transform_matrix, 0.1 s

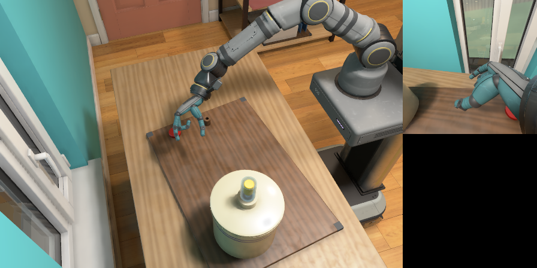R 662 75 942, 7 76 -64, 99 -10 -1, 40, tips 12 3 104, 12 76 105, 6 36 63. Base. Camera 770 701 1742, -14 -61 -78, -96 28 -5
matrix: 0.071 0.995 0.071 0.662 0.640 -0.100 0.762 0.075 0.765 -0.009 -0.644 0.942; gripper: 0.040; thumb: 0.012 0.003 0.104; index: 0.012 0.076 0.105; middle: 0.006 0.036 0.063
base: 0.000 0.000 0.000

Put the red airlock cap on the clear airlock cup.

matrix: 0.138 0.977 0.161 0.675 0.610 -0.212 0.764 0.015 0.780 -0.007 -0.625 0.905; gripper: 0.041; thumb: 0.013 0.003 0.104
